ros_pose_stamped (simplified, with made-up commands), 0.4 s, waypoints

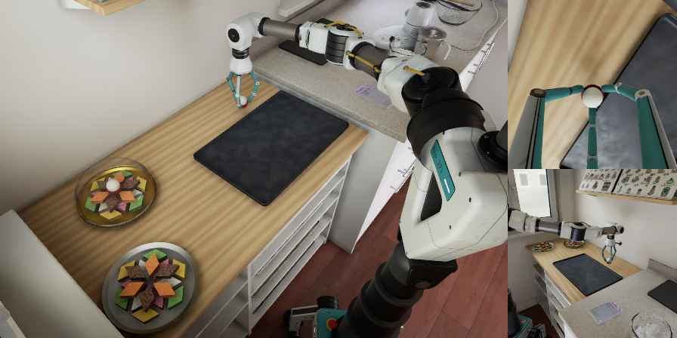R 497 -701 52, 0 0 -100, -82 58 0, 42, tips 0 -27 199, 23 13 200, -25 14 199. Base. Camera 343 427 915, 6 -67 -74, -100 -10 0
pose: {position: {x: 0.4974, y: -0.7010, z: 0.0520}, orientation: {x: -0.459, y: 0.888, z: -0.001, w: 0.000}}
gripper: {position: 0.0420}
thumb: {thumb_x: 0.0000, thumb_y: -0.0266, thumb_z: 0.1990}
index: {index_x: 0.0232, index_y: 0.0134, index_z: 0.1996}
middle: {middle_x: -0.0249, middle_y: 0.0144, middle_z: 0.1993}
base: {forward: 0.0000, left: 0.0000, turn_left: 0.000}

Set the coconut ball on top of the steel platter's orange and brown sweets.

pose: {position: {x: 0.5094, y: -0.6420, z: 0.0928}, orientation: {x: -0.459, y: 0.888, z: 0.000, w: 0.000}}
gripper: {position: 0.0270}
thumb: {thumb_x: 0.0000, thumb_y: -0.0198, thumb_z: 0.1979}
index: {index_x: 0.0141, index_y: 0.0079, index_z: 0.1972}
middle: {middle_x: -0.0169, middle_y: 0.0084, middle_z: 0.1973}
